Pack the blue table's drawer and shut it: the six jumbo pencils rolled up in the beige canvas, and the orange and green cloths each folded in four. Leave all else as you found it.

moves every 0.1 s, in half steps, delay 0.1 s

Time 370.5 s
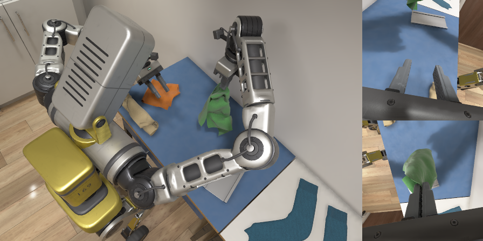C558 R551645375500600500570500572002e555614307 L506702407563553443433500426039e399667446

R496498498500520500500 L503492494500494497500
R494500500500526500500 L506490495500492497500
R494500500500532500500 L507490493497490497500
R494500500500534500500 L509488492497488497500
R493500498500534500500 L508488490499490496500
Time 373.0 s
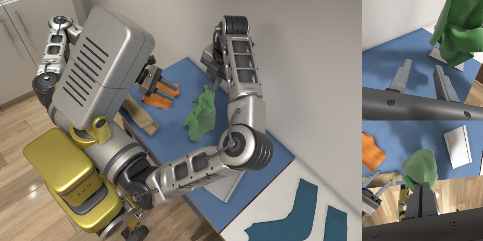C558 R542645374500600500567500426002e544603303 L516684395591537480477502403039e407665447

R493500498500536500500e504506499 L506488492497490497500
R493500498500536500500 L509486492497490497500
R493500498500534500500 L509486492499488496500
R493500498500534500500e499498499 L506488492499490496500
R494500500500534500500e506504500 L506488492500490497500
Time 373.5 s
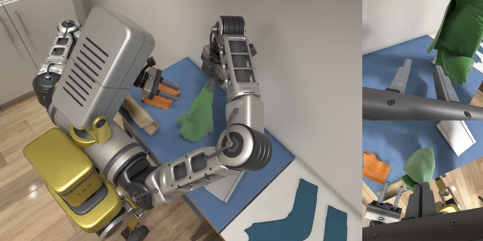C558 R540645373500600500542500409002e544603302 L518681393593534488487501401039e412668447

R496500498500532500500 L507488493500490497500
R496500498500528500500 L506490492499492496500
R494498500500522500500 L503492494497492497500
R497500500500516500500 L503494497499494499500
R497500500500512500500 L503496497
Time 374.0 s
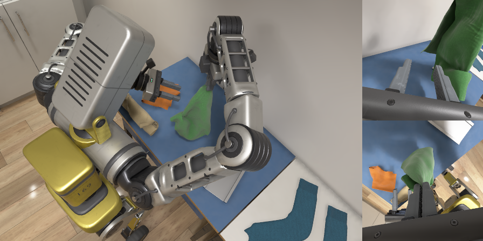C558 R539645373501600500515500401002e543602302 L520678391595531495495500400039e420670447

hold
hold
hold
hold
hold
